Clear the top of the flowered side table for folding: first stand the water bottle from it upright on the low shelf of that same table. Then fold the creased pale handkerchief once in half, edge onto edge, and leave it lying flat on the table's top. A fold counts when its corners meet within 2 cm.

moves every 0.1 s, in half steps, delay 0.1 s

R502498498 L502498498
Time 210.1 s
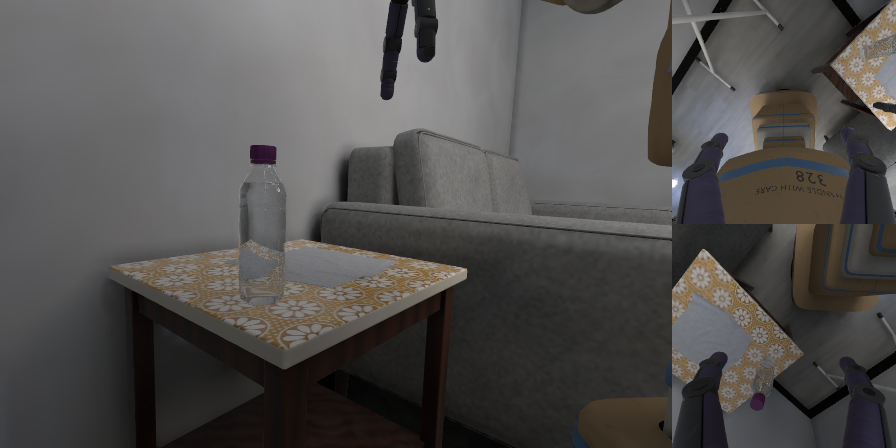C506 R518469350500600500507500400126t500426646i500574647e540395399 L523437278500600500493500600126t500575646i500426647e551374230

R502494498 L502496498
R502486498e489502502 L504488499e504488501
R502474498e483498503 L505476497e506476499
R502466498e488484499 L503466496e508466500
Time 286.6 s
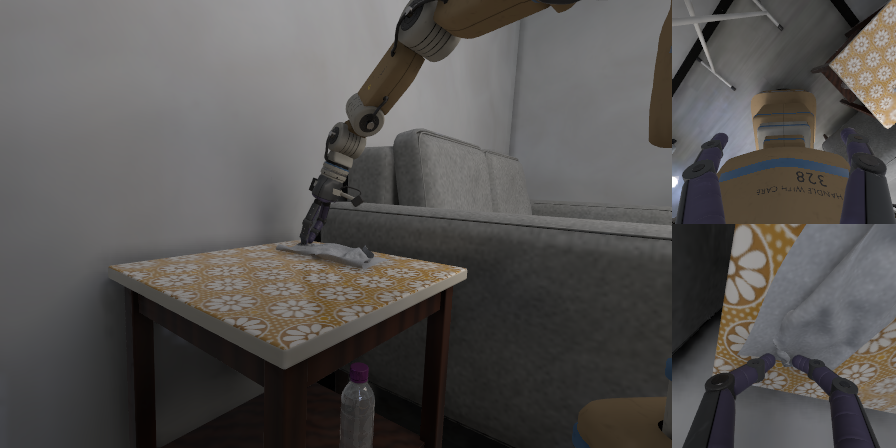C506 R489532456466594506469495405020t500481646i500518647e543430415 L523433278500600500493500600126t500575646i500426647e556368228

R503500496
R502506498
hold
hold
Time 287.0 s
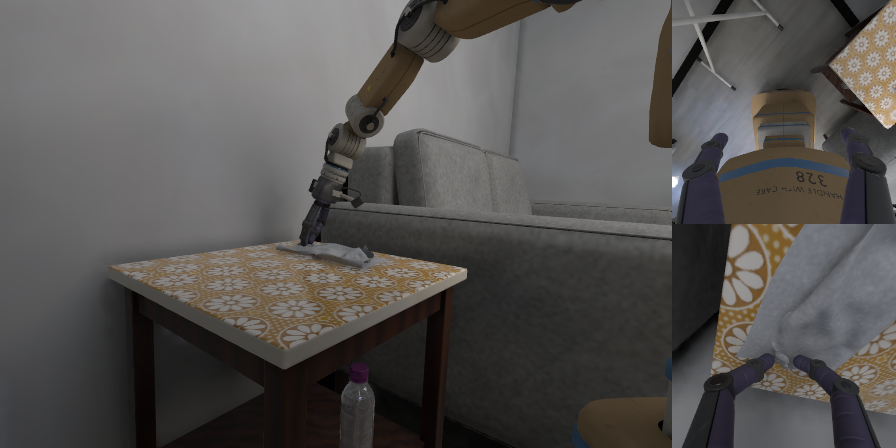C506 R489533455466594506469495405021t500481646i500518647e542430415 L523433278500600500493500600126t500575646i500426647e556368228

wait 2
R502496498
hold
R500498498
hold
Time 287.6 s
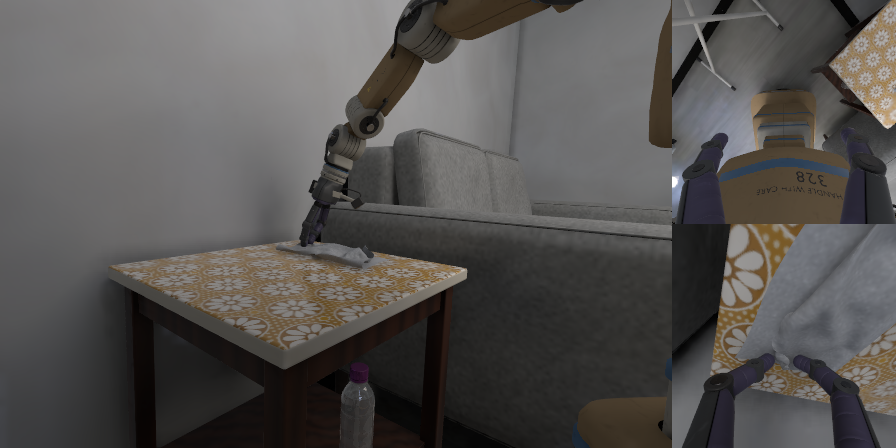C506 R489533456466594506469495405021t500481646i500518647e542430415 L523433278500600500493500600126t500575646i500426647e556368228

hold
hold
Rt500499500
R503498496
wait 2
R501498496t500504500i500495500
R501498494
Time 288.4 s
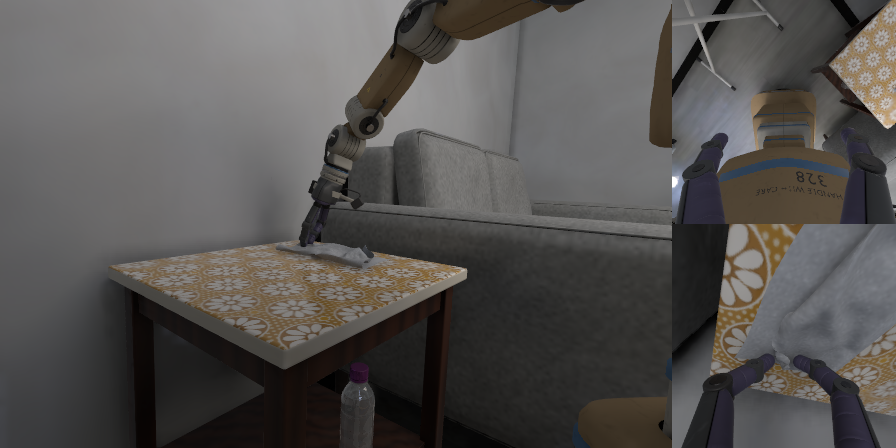C506 R488533456466594506469495405021t500481646i500518647e542431415 L523433278500600500493500600126t500575646i500426647e556368228

R500498492i500495500
R500498490t500504500i500495500
R500496490i500496500
R502498490t500504501
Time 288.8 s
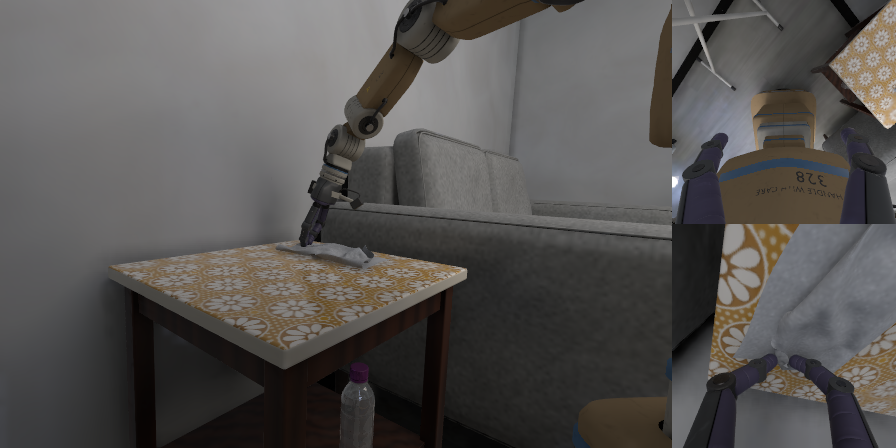C506 R488533455466594507469495405011t500485646i500513647e542431415 L523433278500600500493500600126t500575646i500426647e556368228

R502498490t500500501
R500498490t500508497i500486494
Rt500516492i500476487
R501498494
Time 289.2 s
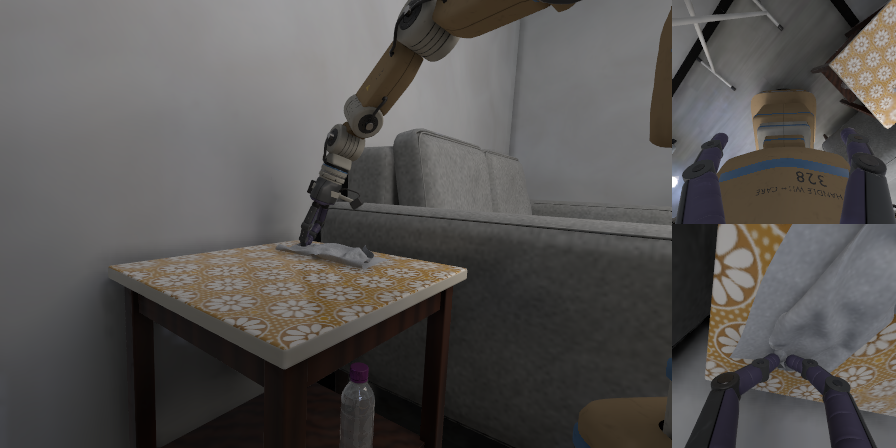C506 R488533454466594507469495405002t500488646i500507646e542430415 L523433278500600500493500600126t500575646i500426647e556368228

Rt500511495i500484492
Rt500509496i500486494
Ri500487494
R502492498t500506497i500490496
R503488496t500505498i500492497
R503484496t500503499i500495499
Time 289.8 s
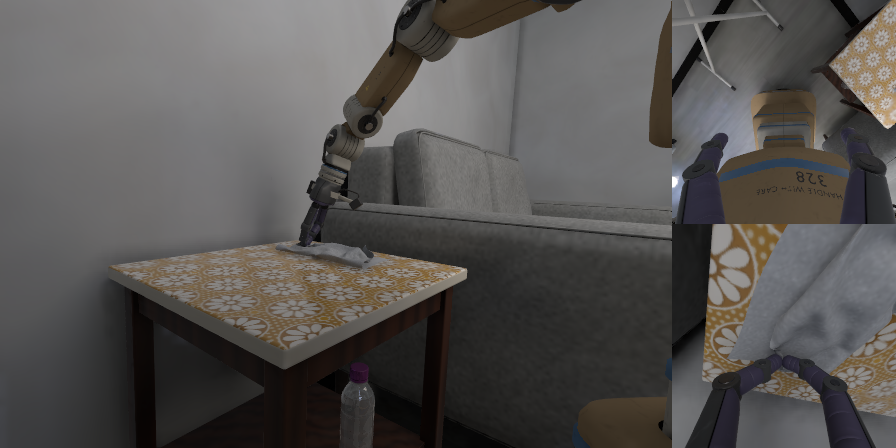C506 R488533453466594506469495405000t500490645i500505645e542429415 L523433278500600500493500600126t500575646i500426647e556368228

R503480496t500501500i500499500
R502478498
R502476498t500502499i500498499
R502480498
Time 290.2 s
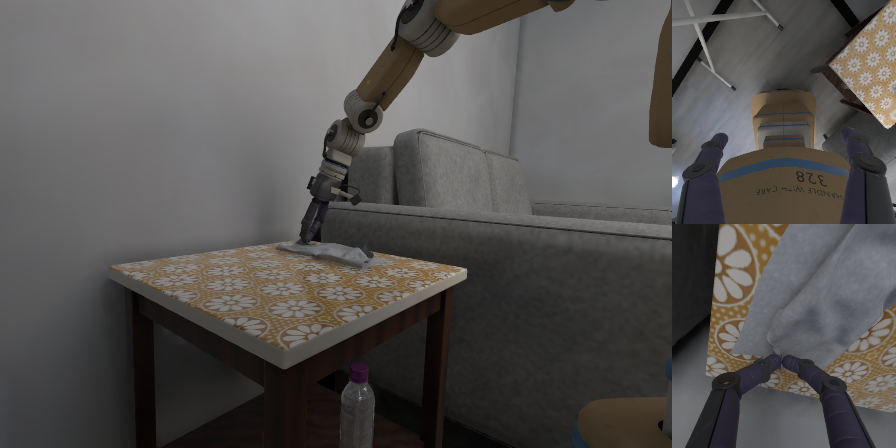C506 R488530453466594506469495405000t500489645i500505645e543426415 L523433278500600500493500600126t500575646i500426647e556368228

hold
hold
hold
hold
R501486496
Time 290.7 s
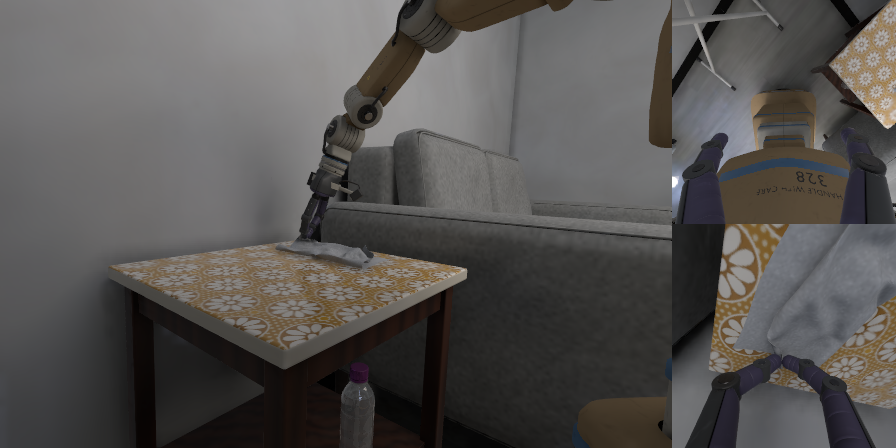C506 R488529453466594506469495405000t500489645i500505645e543426415 L523433278500600500493500600126t500575646i500426647e556368228

R501476494
R500466490
R499460487
R495456485
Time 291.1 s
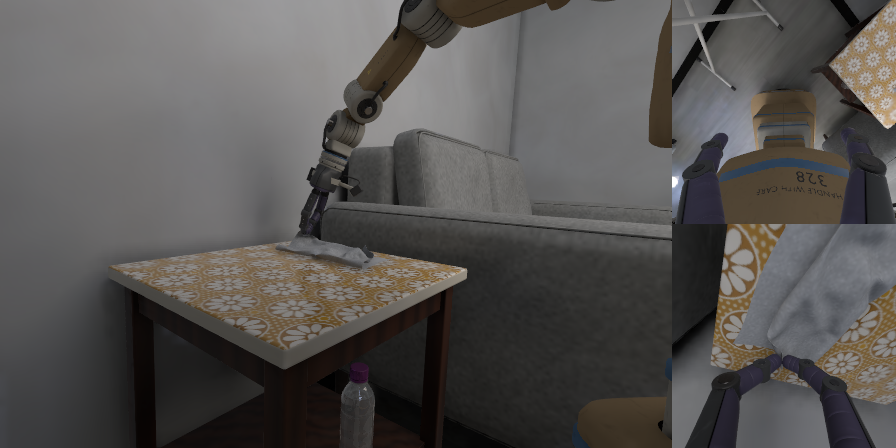C506 R487525453466594506469495405000t500489645i500505645e544423415 L523433278501600500493500600126t500575646i500426647e556368228

R493456482
R492458480
R490458478
R491462476
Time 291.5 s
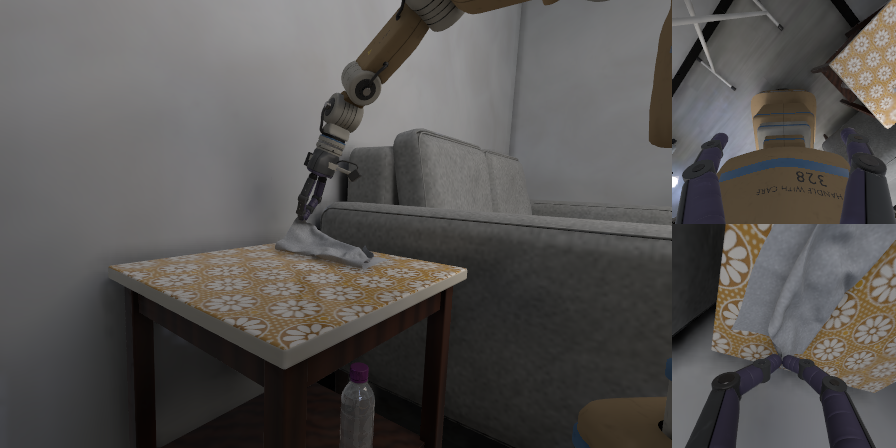C506 R485516449466594506469495405000t500489645i500505645e545414414 L523433278501600500493500600126t500575646i500426647e556368228

R491464476
R492470478
R493476482
R496484489
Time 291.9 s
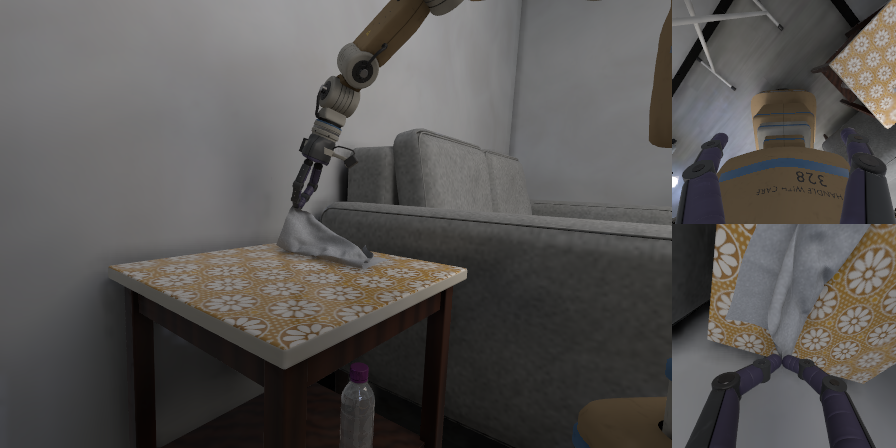C506 R483511445466594506469495405000t500489645i500505645e545410413 L523433278501600500493500600126t500575646i500426647e556368228

hold
hold
hold
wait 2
R508498510500500502500
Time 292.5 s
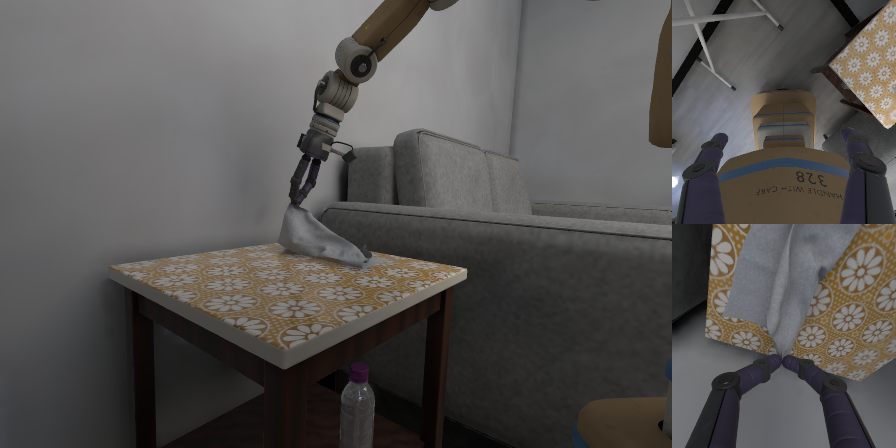C506 R482509444466594506469495405000t500489645i500505645e545408412 L523433278500600500493500600126t500575646i500426647e556368228

R514498521
R518498530497500504500
R521502535
R523508537499500504500
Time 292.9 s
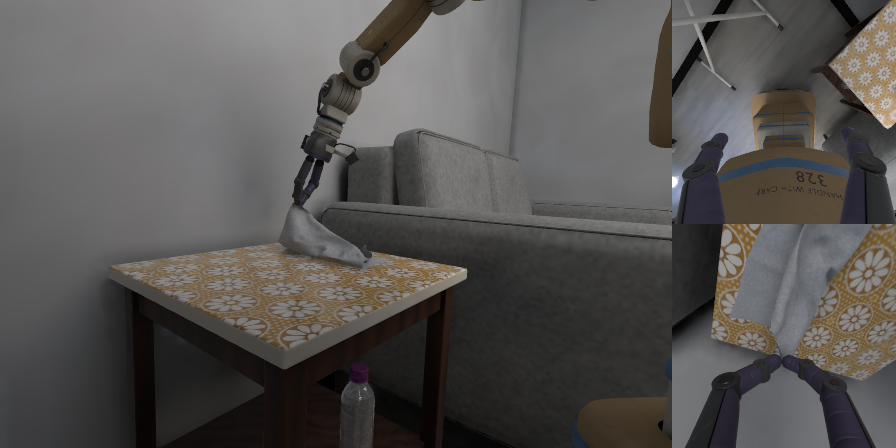C506 R485510449464593505469493405000t500489645i500505645e548411414 L523433278500600500493500600126t500575646i500426647e556368228

R521514535499500504500
R519520535499500504500
R518524532499500504500
R517530528499500504500
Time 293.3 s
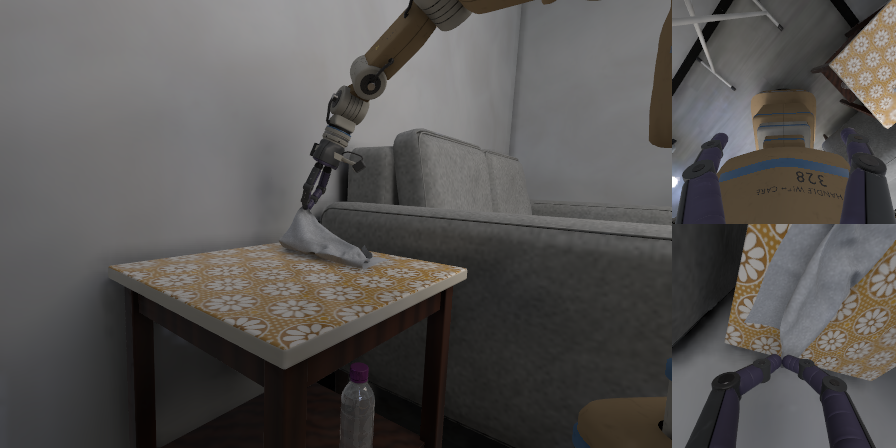C506 R489514457463593504469491405000t500489645i500505645e550418417 L523433278500600500493500600126t500575646i500426647e556368228

R515530524499500504500
R514526519499500504500
R511520515499500504500
R509510508
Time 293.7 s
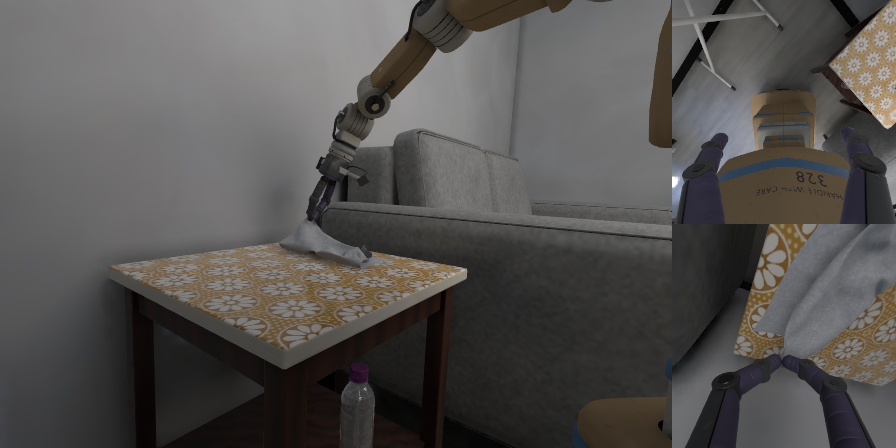C506 R491521462460592502470490405000t500489645i500505645e550427418 L523433278500600500493500600126t500575646i500426647e556368228

hold
hold
hold
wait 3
R505502497501512504500
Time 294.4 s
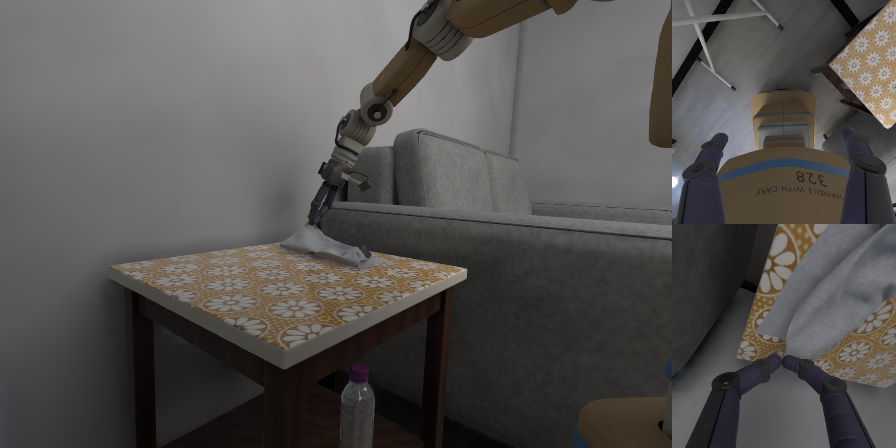C506 R491522463460592502470489405000t500489645i500505645e550428418 L523433278500600500493500600126t500575646i500426647e556368228

R509510498502524509500
R511516498502530511500
R511518498501532513500
R509522498501532513500e515512505
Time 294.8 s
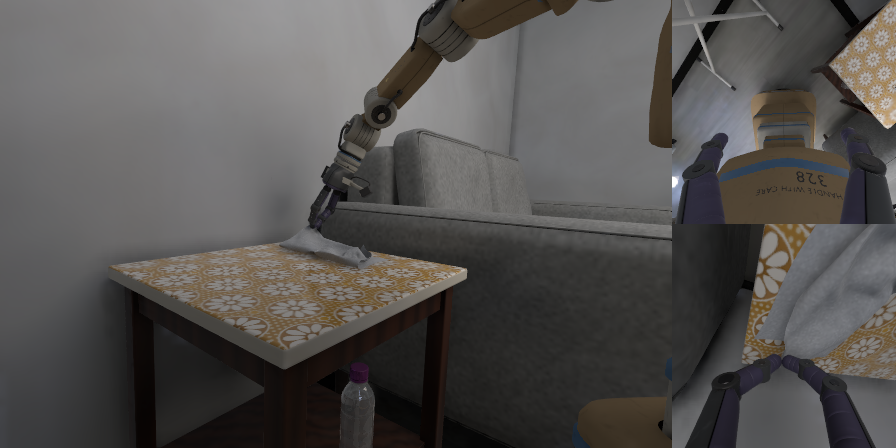C506 R492525463456590509458488410000t500489645i500505645e554428420 L523433278500600500493500600126t500575646i500426647e556368228

R505522495502528511500e507516506
R504520493501522506500
R504516493501516506500
R505506497
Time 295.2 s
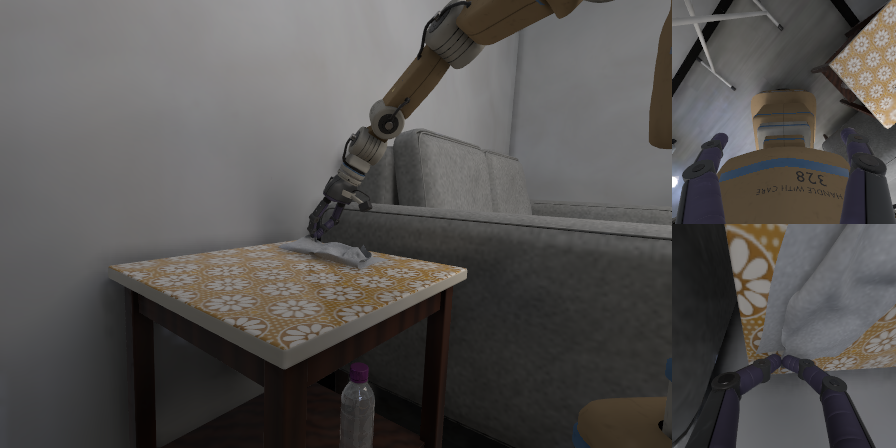C506 R493530463453586519441485420000t500489645i500505645e557431420 L523433278501600500493500600126t500575646i500426647e556368228

R505498497
hold
hold
hold
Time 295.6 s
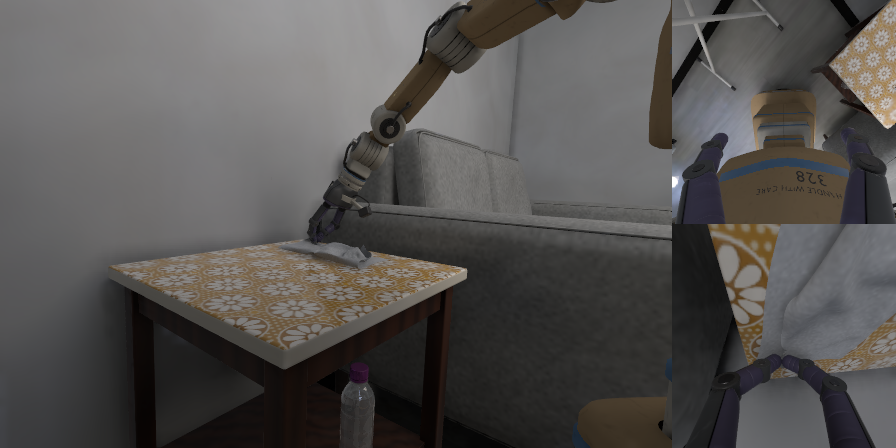C506 R493532463452585521439485422000t500489645i500505645e557432421 L523433278500600500493500600126t500575646i500426647e556368228

hold
hold
R505492497
hold
hold
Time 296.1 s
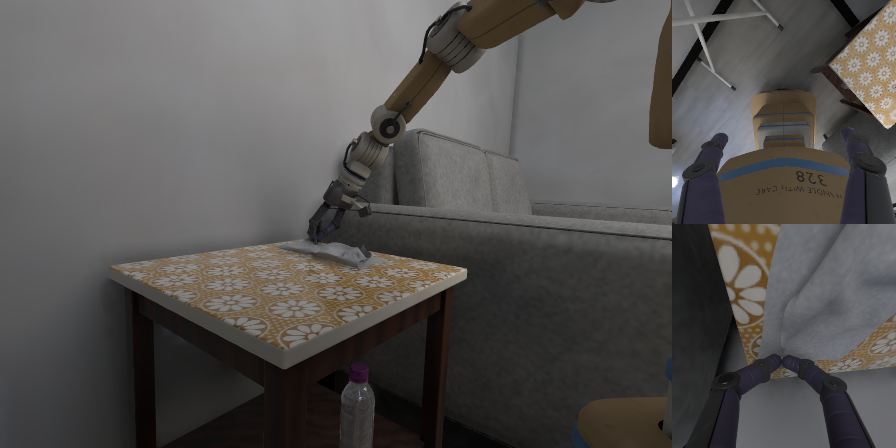C506 R493532463452585521439484422000t500489645i500505645e558432421 L523433278500600500493500600126t500575646i500426647e556368228

hold
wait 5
R502494498
hold
hold
